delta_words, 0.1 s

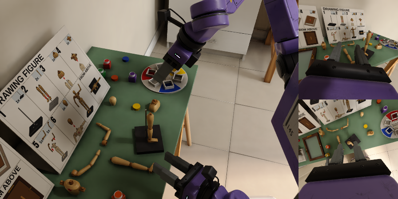R 36 502 606, -47 88 11, 39 9 91, 33. L 40 668 430, -77 3 63, 63 16 76, 42. Base. Camera 807, 0 71 71, 100 0 0

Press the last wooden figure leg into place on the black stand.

R right 1 up 10 away 1 ccw 1 tipleft 1 L left 9 down 18 away 16 tipnear 3 ccw 8 tipright 10 B500500500
